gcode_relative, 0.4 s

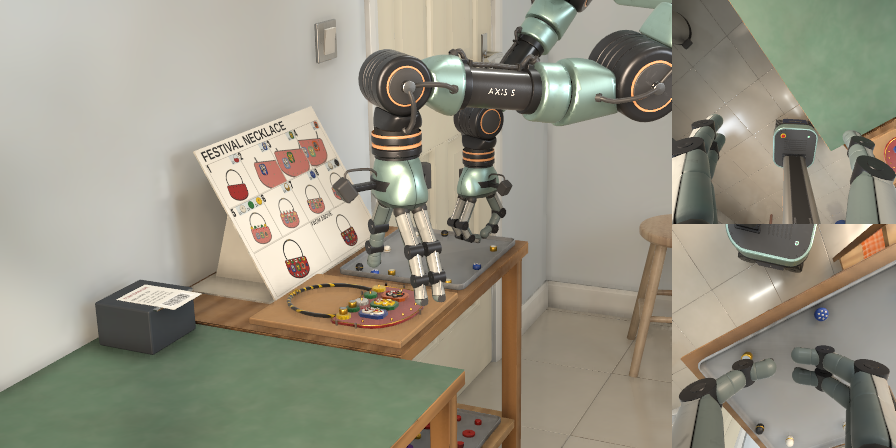R 141 -470 40, 1 0 -100, 97 24 1, 14, tips 0 -16 130, 12 15 131, -12 15 131. L 614 134 244, 0 0 -100, 0 -100 0, 126, tips 0 75 145, 12 -74 147, -12 -74 147. Base. Camera 1195 1283 699, -38 -88 -29, -91 41 -4

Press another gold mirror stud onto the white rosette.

T1 G91 G1 X-42.0 Y-19.4 Z-13.9 A-0.2 B0.3 C7.5 S14.3
